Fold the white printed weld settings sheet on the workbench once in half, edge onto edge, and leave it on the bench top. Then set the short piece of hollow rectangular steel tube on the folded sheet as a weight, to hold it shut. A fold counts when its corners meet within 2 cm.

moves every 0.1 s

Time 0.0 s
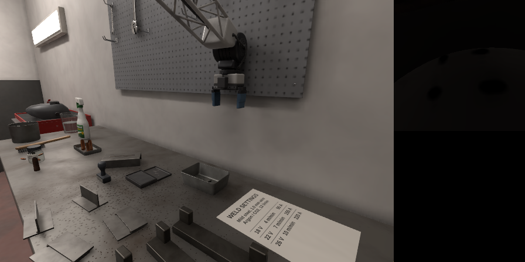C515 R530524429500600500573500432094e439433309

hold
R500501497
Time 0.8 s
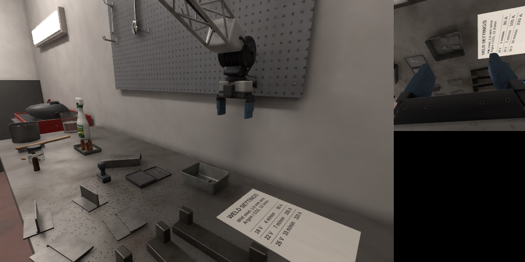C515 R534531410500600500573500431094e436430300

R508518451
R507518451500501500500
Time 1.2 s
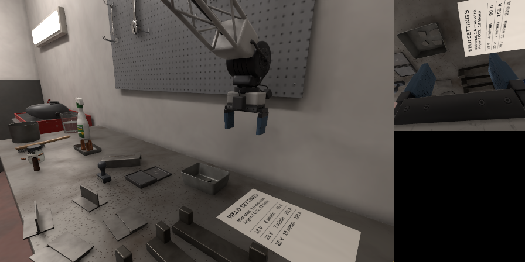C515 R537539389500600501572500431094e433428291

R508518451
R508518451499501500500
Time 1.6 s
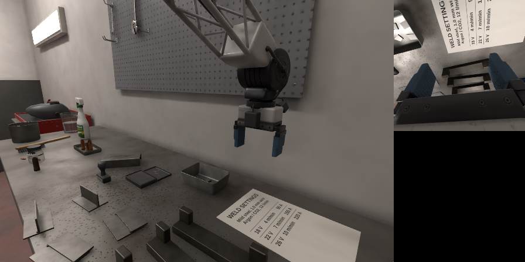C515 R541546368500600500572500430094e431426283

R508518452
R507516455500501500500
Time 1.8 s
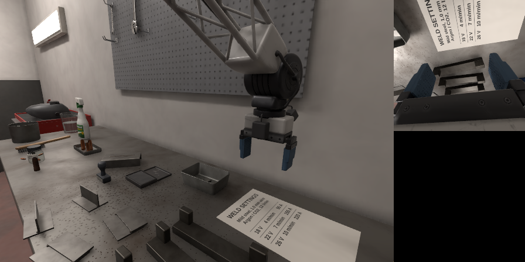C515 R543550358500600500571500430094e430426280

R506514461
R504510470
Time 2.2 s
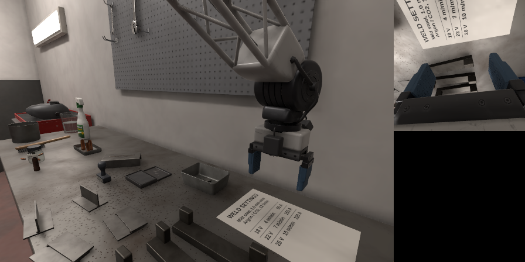C515 R545554347500600500571500430094e429426276

hold
hold
R500501501
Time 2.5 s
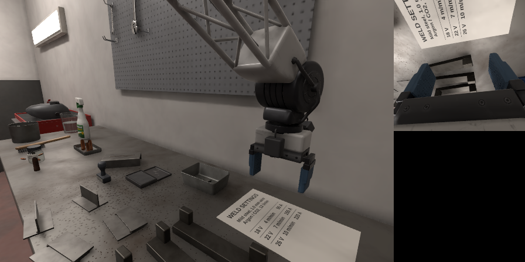C515 R545554347500600500571500430094e429426276

R502505502
R505510504
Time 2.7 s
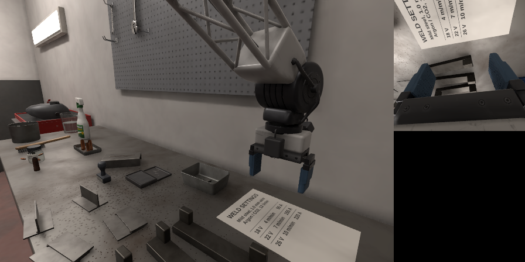C515 R545555347500600500571500430094e430426276

R511519509
R516528514
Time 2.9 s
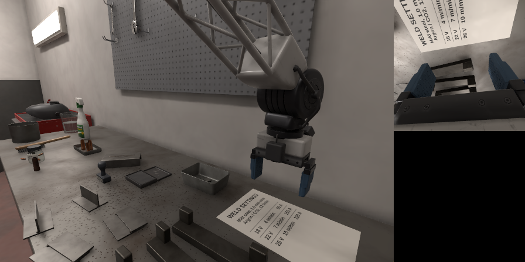C515 R547559349500600500571500430094e433427279

R520537518
R522541520
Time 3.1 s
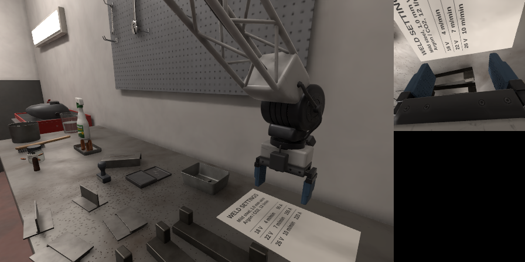C515 R551566353500600500571500430094e441430284

R521543519
R518541516500500499500
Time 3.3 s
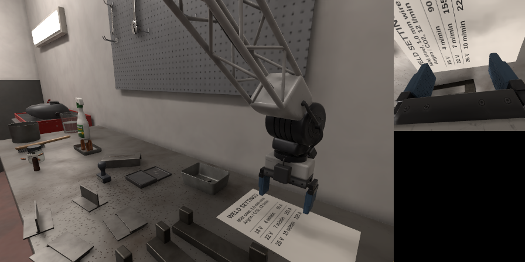C515 R556575357500600500571500430094e449434289

R512538511
R508534507
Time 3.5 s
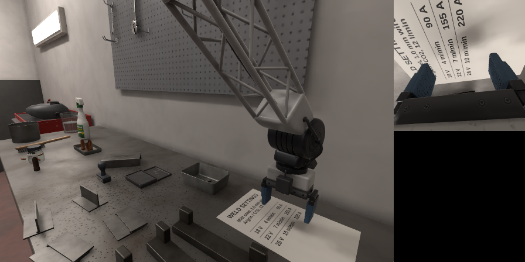C515 R559584359500600500571500430094e455437293

R503526503
R501516501
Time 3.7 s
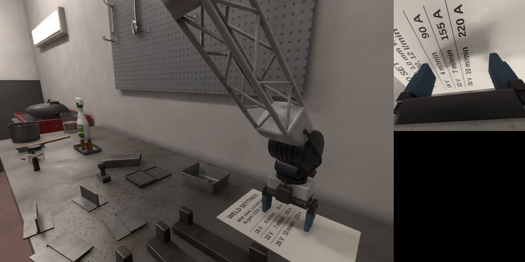C515 R559590360500600500571500430094e458439296

R500508500
hold
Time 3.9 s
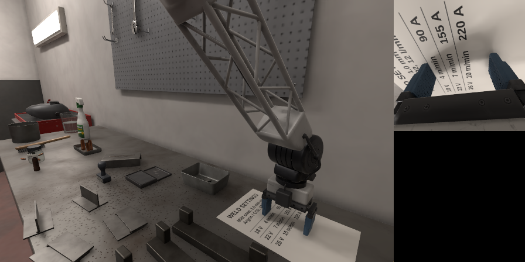C515 R560592360500600500571500430094e459440296

hold
hold
R500501500
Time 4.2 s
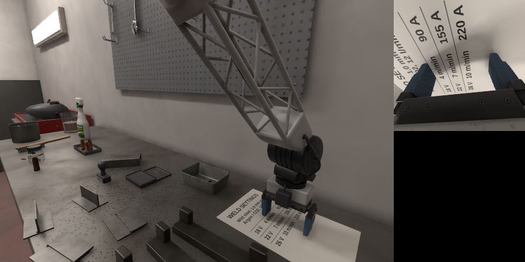C515 R559592360500600500571500430094e459440296

R500504500
R500506500
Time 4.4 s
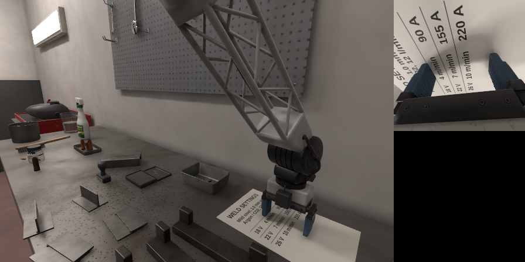C515 R560592360500600500571500430094e460440296

R500506500
R500505500
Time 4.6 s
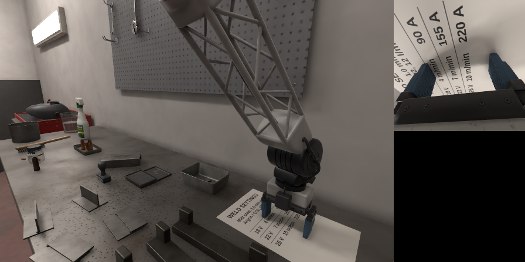C515 R560593360500600500571500430094e460440297

R500500500
hold
hold
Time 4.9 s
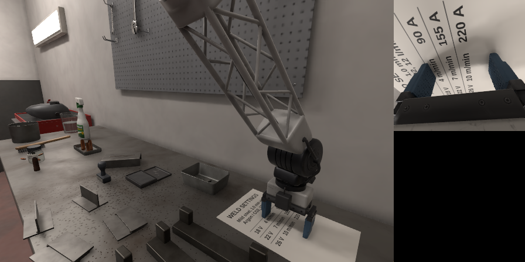C515 R560593360500600500571500430094e460440297

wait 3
R500501500
R500502500500500500490
R500502500500500500490
R500502500500501500490
hold
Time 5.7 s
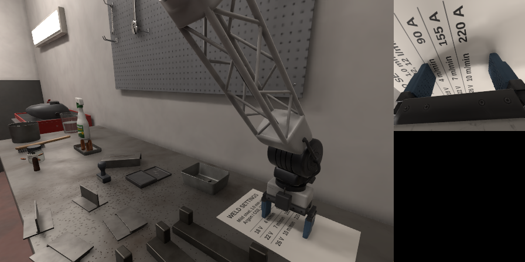C515 R560593360500600500571500429089e460440297

R500502500500500500490
R500502500500500500490
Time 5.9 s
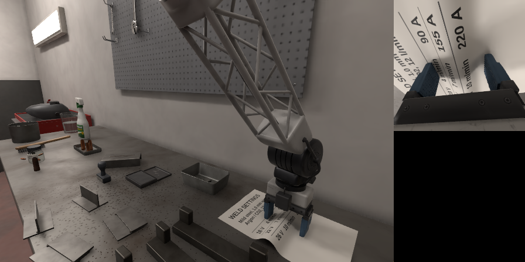C515 R560593360500600500571500429080e460440297

R500502500500500500490
R499502500500500500490
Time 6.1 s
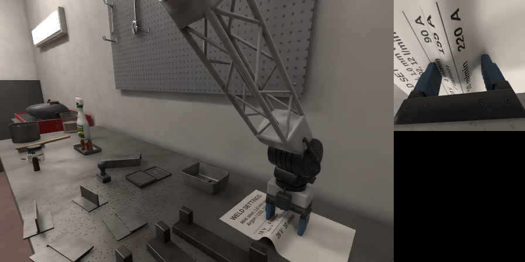C515 R560593360500600500571500429070e460440297

R499502500500500500490
R500502500500500500490
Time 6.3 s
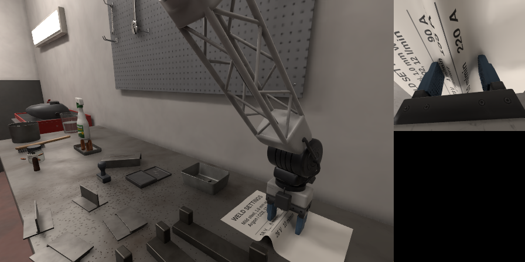C515 R559593360500600500571500429061e460440297

R500502500500500500490
R500502500500500500490
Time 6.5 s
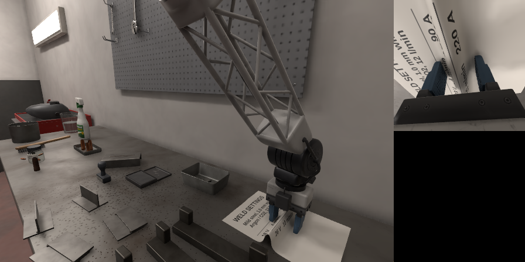C515 R560593360500600500571500429051e460440297

hold
hold
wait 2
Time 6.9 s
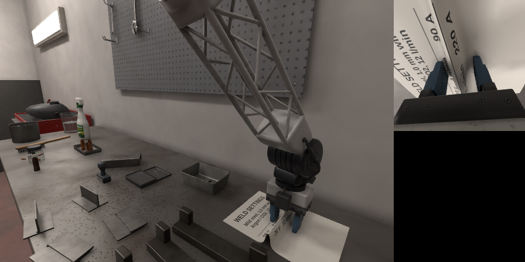C515 R560593360500600500571500429046e460440297

R500500500499499500490
R500498500499499500490
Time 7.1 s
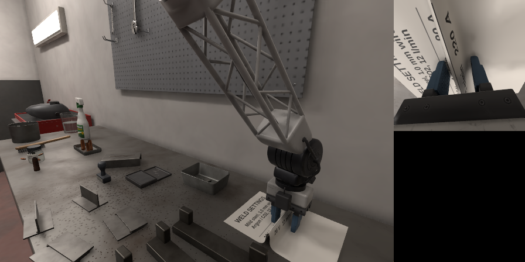C515 R560593360500600500571500429036e460440297

R500496500500500500490
R500494500500500500490
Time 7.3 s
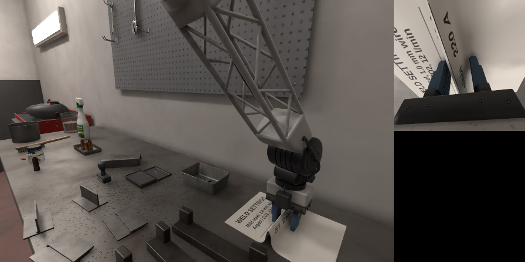C515 R560593360500600499571500430036e460440297

R500493500500500500490
R500492500
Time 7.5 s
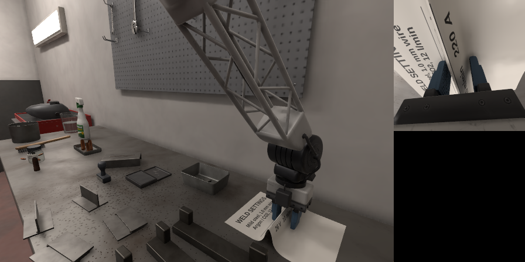C515 R559591360500600499571500430036e459440296

R500491500
R500490500500500500490
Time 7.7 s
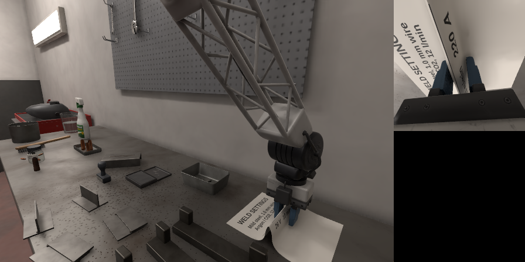C515 R559589360500600499571500430026e458439296

R500490500500500500490
R500491500500500500497
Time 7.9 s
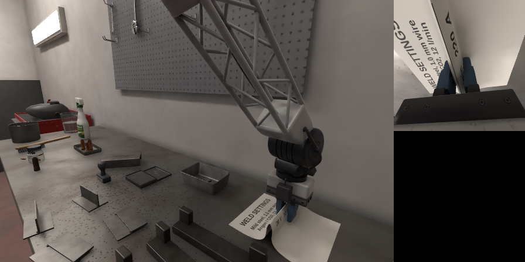C515 R559587360500600499571500430016e457438295

R500492500
R500494500
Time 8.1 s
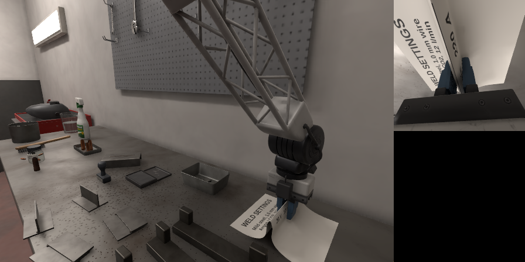C515 R559586360500600499571500430014e456438294

hold
hold
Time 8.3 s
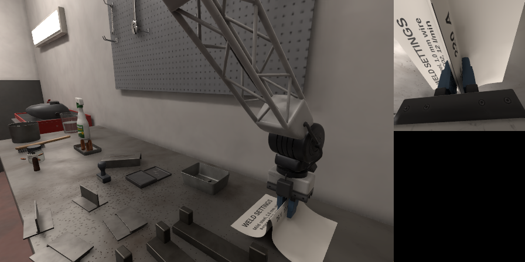C515 R559585360500600499571500430014e456438294

R500500500500500500493
R500500500500500500493
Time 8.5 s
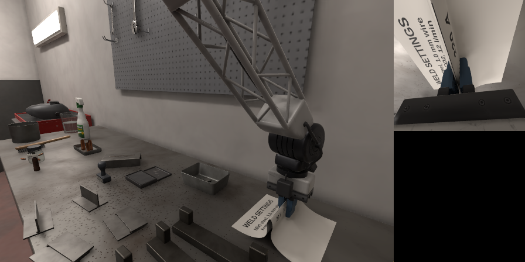C515 R559585360500600499571500430003e456438294

R500500500500500500495
hold
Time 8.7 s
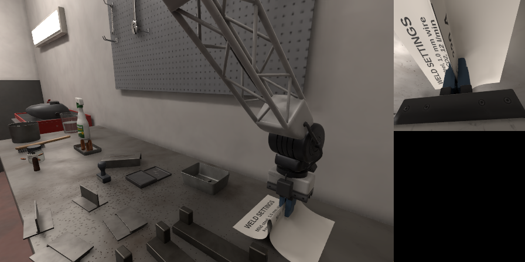C515 R559585360500600499571500430002e456438294

R500499500
R500495500
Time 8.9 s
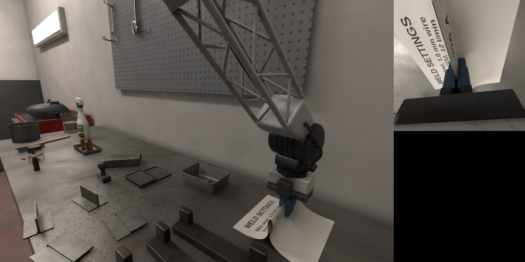C515 R559585360500600499571500430002e456438294

R500488500
R500477500
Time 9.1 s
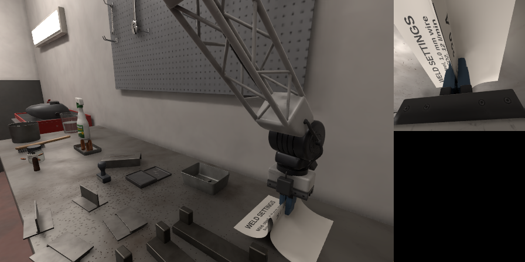C515 R559582360500600499571500430002e455437293

R500469500
R499466501496500496500
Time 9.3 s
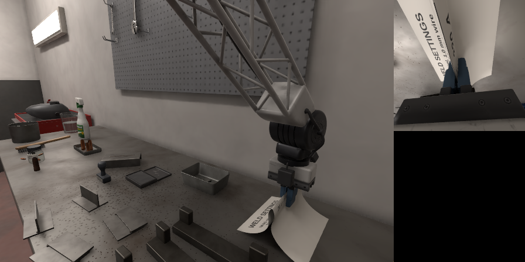C515 R559576360500600500571499430002e452435291

R499469501492500492500
R498477502489500489500
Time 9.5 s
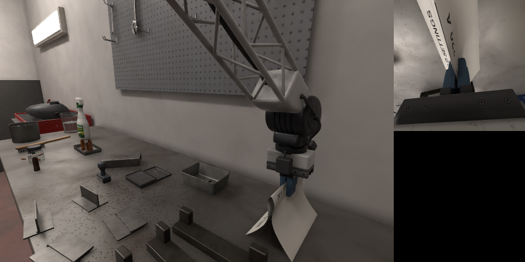C515 R559569360506600494571492430002e448433290

R497489503487500488500
R497500503486500488500
